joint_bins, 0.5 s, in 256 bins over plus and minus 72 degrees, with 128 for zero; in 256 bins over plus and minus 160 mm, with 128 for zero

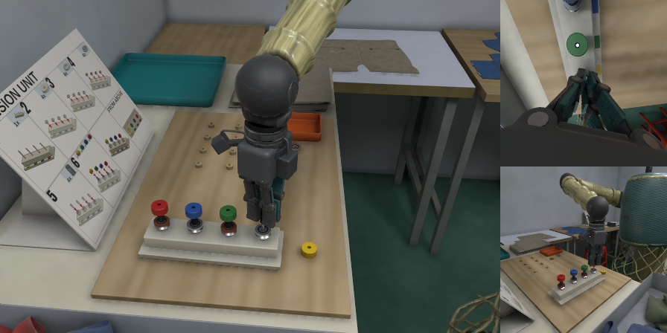R joints 101 -2 73 91 -78 -73 -85, 620 295 905, 0 0 -100, -9 -100 0, 5. Torso joints 631. Base. Camera 374 843 1426, 36 -73 -58, -90 -44 0

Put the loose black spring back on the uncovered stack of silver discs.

126 128 127 128 126 128 128 14 127 128 128 128
